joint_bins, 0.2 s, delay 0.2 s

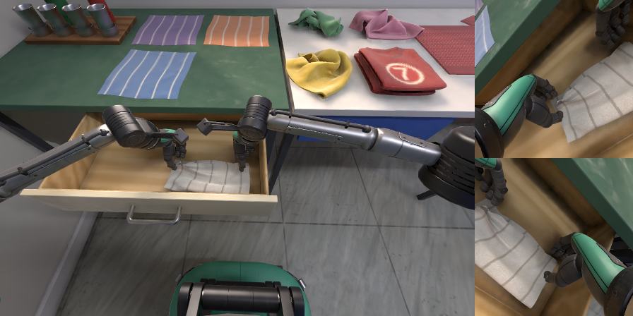R joints 80 27 -86 102 51 -78 69, 480 10 672, -34 0 -94, 93 14 -33, 43, tips 15 18 124, 21 75 126, 4 76 125, -13 76 121, -27 77 110. L joints 47 60 -50 119 45 -71 45, 477 201 672, -24 0 -97, -96 13 24, 36, tips 15 -22 124, 21 -73 125, 4 -73 125, -12 -74 121, -28 -76 109. Torso joints 133. Base. Camera 198 3 1151, 52 3 -85, 4 -100 -1

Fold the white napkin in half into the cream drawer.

128 128 128 128 128 128 128 112 128 128 128 128 128 128 128 128 128 128 128 128 128 128 128 123 132 128 133 118 134 135 92 128 128 128 128 129 128 128 129 128 128 128 128 128 129 128 128 128 128 128
